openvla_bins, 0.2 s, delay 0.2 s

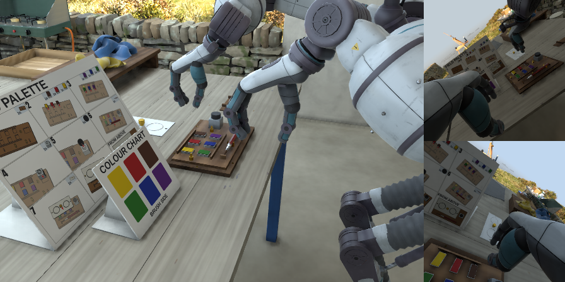R -65 -117 1099, 1 88 48, -90 -20 39, 21, tips 21 37 153, 30 79 155, 6 79 155. L 104 -21 768, 1 88 47, 93 17 -34, 59, tips 21 -18 153, 30 -98 155, 6 -98 155. Base. Camera 540, -1 -88 -48

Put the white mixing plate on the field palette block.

100 123 140 128 132 130 58 128 126 128 128 129 128 128 129 128 128 128 128 128 128 128 128 128 128 128 128 128 128 128 128 128 128 128 128
